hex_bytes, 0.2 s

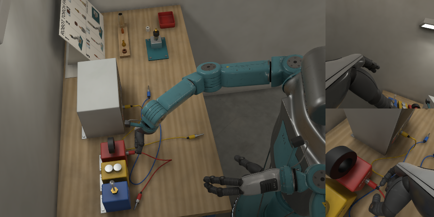R -131 1177 667, -22 78 -59, -18 56 81, 13, tips 17 27 107, 17 67 108, 7 43 70. L 132 812 403, -66 47 58, 73 22 65, 96, tips 15 12 123, 21 -106 124, 4 -106 125. Base. Camera 1244, -2 80 59, 100 3 0

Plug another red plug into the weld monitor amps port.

7636D67A57998CA639DE780080080080080080080080981C800800800800800800000800800800800800800800800800800800800
